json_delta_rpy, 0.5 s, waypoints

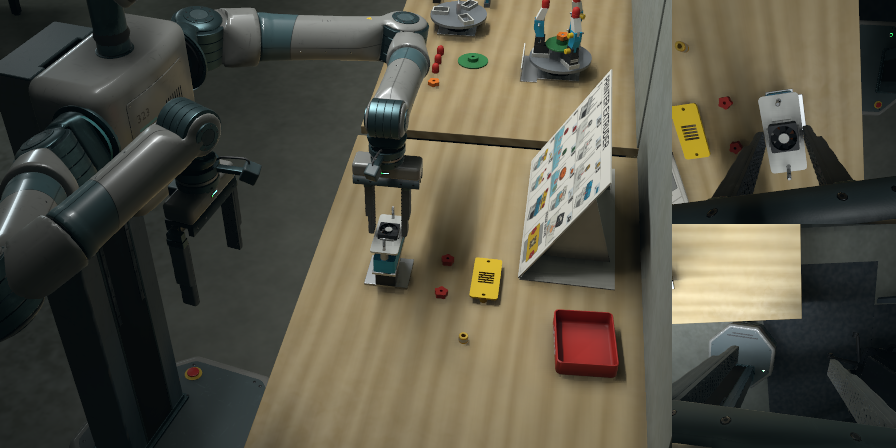R 396 -301 363, 0 0 -100, 0 -100 0, 128. L 508 159 124, 0 0 -100, -98 -19 0, 55. Base. Camera 1051 -1222 1333, -34 70 -63, 92 40 -5

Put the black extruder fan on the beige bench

{"right": {"rotation": {"roll": 0.0, "pitch": -0.1, "yaw": 0.0}}, "left": {"position": {"x": 0.8, "y": 0.4, "z": 14.2}, "grip": 0.21}}
